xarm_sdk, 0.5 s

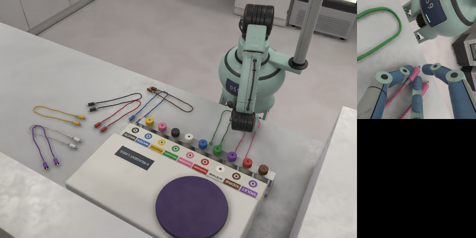R 330 139 20, -73 -11 -67, -46 81 37, 15, tips 0 -14 149, 17 10 147, -11 8 148. Base. Camera 1360 392 1027, -62 -35 -70, -50 86 1
arm.set_servo_cartesian([329.6, 139.4, 20.3, 151.5, -40.1, -131.2])
arm.set_gripper_position(92)
arm.move_thumb(0.0, -13.9, 148.9)
arm.move_index(17.2, 9.7, 146.5)
arm.move_middle(-10.7, 8.0, 148.3)
base.move(0.0, 0.0, 0.0)

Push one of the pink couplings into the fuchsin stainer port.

arm.set_servo_cartesian([329.0, 138.9, 29.5, 150.2, -40.0, -130.4])
arm.set_gripper_position(1)
arm.move_thumb(0.0, -9.4, 147.2)
arm.move_index(16.5, 9.6, 146.5)
arm.move_middle(-5.7, 0.5, 144.9)
base.move(-0.2, 0.2, 0.0)
